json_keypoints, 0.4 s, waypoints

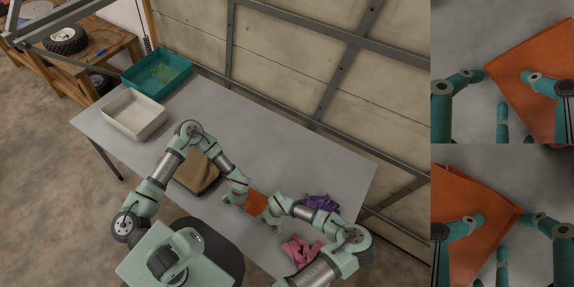R 435 -139 840, 1 -1 -100, -100 -6 -1, 60, tips 0 -38 146, 33 19 147, -33 19 147. L 422 35 839, 1 0 -100, 100 5 1, 59, tips 0 38 147, 32 -19 147, -33 -18 146. Base. Camera 30 -130 1959, 45 33 -83, 58 -81 0
{"right": {"points": [433.7, -138.2, 960.1, 474.6, -136.6, 840.4, 395.1, -141.1, 839.7], "thumb": [0.0, -37.9, 146.4], "index": [32.7, 19.1, 147.0], "middle": [-32.7, 18.7, 147.1]}, "left": {"points": [420.8, 35.1, 958.6, 461.9, 37.5, 839.1, 383.0, 33.3, 838.1], "thumb": [0.0, 37.7, 146.7], "index": [32.4, -18.6, 147.1], "middle": [-32.6, -18.4, 146.2]}, "base": [0.0, 0.0, 0.000]}

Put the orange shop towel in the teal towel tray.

{"right": {"points": [434.0, -138.0, 954.8, 474.7, -136.5, 835.1, 395.5, -140.9, 834.4], "thumb": [0.0, -37.4, 146.5], "index": [32.8, 19.1, 146.9], "middle": [-32.8, 18.7, 147.0]}, "left": {"points": [420.8, 35.0, 953.5, 461.9, 37.4, 834.1, 382.9, 33.2, 833.0], "thumb": [0.0, 37.7, 146.8], "index": [32.3, -18.4, 147.1], "middle": [-32.9, -18.5, 146.3]}}
